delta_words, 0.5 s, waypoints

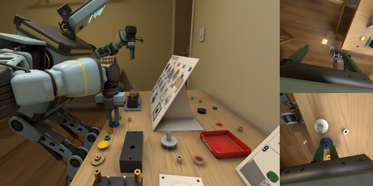R -123 276 489, 0 100 0, 100 0 -6, 18. L -63 49 1125, 0 100 0, -5 0 -100, 110. Base. Camera 297, -1 30 95, 100 5 0

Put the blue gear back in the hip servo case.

R up 39 away 1 tipaway 0 close 6 B500500500
